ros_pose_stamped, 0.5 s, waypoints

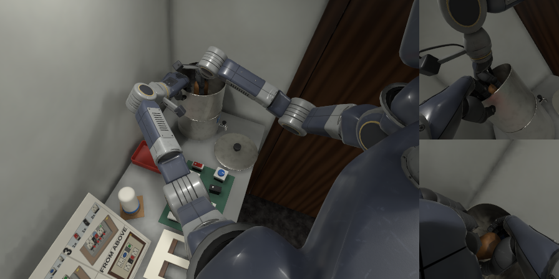R 646 -213 943, 0 0 -100, 83 -56 0, 72, tips 15 3 124, 21 90 126, 4 91 126, -13 91 121, -27 92 108. L 626 -128 970, 15 -44 -89, -28 84 -46, 1, tips 15 -38 124, 21 -53 125, 5 -55 124, -13 -66 121, -27 -77 108. Base. Camera 100 284 1638, 40 -43 -81, -64 -76 9
right_pose: {position: {x: 0.6459, y: -0.2125, z: 0.9432}, orientation: {x: -0.883, y: -0.468, z: 0.000, w: 0.000}}
right_gripper: {position: 0.0724}
right_thumb: {thumb_x: 0.0152, thumb_y: 0.0031, thumb_z: 0.1240}
right_index: {index_x: 0.0211, index_y: 0.0903, index_z: 0.1255}
right_middle: {middle_x: 0.0036, middle_y: 0.0906, middle_z: 0.1256}
right_ring: {ring_x: -0.0127, ring_y: 0.0910, ring_z: 0.1214}
right_little: {little_x: -0.0274, little_y: 0.0925, little_z: 0.1080}
left_pose: {position: {x: 0.6258, y: -0.1276, z: 0.9705}, orientation: {x: -0.155, y: 0.959, z: -0.235, w: 0.040}}
left_gripper: {position: 0.0005}
left_thumb: {thumb_x: 0.0146, thumb_y: -0.0385, thumb_z: 0.1240}
left_index: {index_x: 0.0210, index_y: -0.0529, index_z: 0.1250}
left_middle: {middle_x: 0.0048, middle_y: -0.0550, middle_z: 0.1244}
left_ring: {ring_x: -0.0129, ring_y: -0.0655, ring_z: 0.1207}
left_little: {little_x: -0.0270, little_y: -0.0772, little_z: 0.1084}
base: {forward: 0.0000, left: 0.0000, turn_left: 0.000}

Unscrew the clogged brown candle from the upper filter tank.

right_pose: {position: {x: 0.6478, y: -0.2140, z: 0.9427}, orientation: {x: -0.926, y: -0.378, z: 0.000, w: -0.001}}
right_thumb: {thumb_x: 0.0154, thumb_y: 0.0030, thumb_z: 0.1240}
right_index: {index_x: 0.0212, index_y: 0.0904, index_z: 0.1255}
right_middle: {middle_x: 0.0036, middle_y: 0.0905, middle_z: 0.1256}
right_ring: {ring_x: -0.0127, ring_y: 0.0903, ring_z: 0.1213}
right_little: {little_x: -0.0274, little_y: 0.0927, little_z: 0.1084}
left_pose: {position: {x: 0.6267, y: -0.1277, z: 0.9694}, orientation: {x: -0.161, y: 0.957, z: -0.238, w: 0.038}}
left_gripper: {position: 0.0000}
left_thumb: {thumb_x: 0.0200, thumb_y: -0.0627, thumb_z: 0.1140}
left_index: {index_x: 0.0210, index_y: -0.0476, index_z: 0.1226}
left_middle: {middle_x: 0.0045, middle_y: -0.0435, middle_z: 0.1180}
left_ring: {ring_x: -0.0128, ring_y: -0.0607, ring_z: 0.1189}
left_little: {little_x: -0.0283, little_y: -0.0736, little_z: 0.1085}
